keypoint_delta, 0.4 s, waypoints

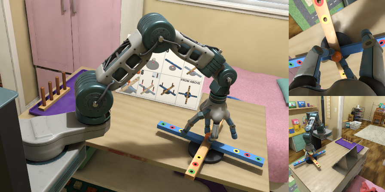R 297 687 889, 0 100 0, -3 0 100, 27, tips 0 -22 158, 99 0 155, 0 23 157, -99 0 155. Base. Camera 773, 4 51 86, 100 -7 0

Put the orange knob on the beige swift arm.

R500502500479500522519500480t500511495i499500501m500482491r501500501 B500500500
